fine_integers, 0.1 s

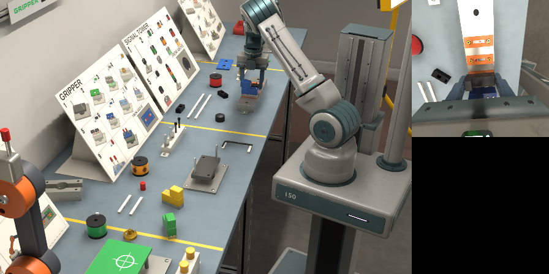R -289 -434 60, 0 -1 -100, -27 96 -1, 60. Base. Camera 1366 377 899, -74 -45 -50, -52 85 0
-28891,-43392,6048,-4277,31112,-87,5969,0,0,0

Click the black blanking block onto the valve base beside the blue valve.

-29001,-43130,5935,-4138,31150,45,4969,-1,-1,0
